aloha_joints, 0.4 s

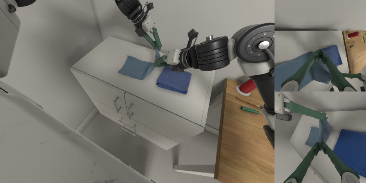R joints 98 5 -49 96 -76 -35 -57, 627 135 920, 35 66 -67, 55 -72 -42, 3. L joints -39 140 72 88 -45 17 -49, 743 185 926, 30 -52 -80, -34 -84 42, 3. Torso joints 298. Camera 221 34 1277, 50 26 -83, 47 -88 0
[-0.682, 2.446, 1.261, 1.529, -0.779, 0.305, -0.853, 0.02, 1.710, 0.094, -0.863, 1.673, -1.318, -0.619, -0.997, 0.02, 0.298]

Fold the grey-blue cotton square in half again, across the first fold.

[-0.700, 2.448, 1.259, 1.532, -0.763, 0.286, -0.855, 0.02, 1.719, 0.144, -0.950, 1.692, -1.218, -0.590, -1.021, 0.05, 0.297]
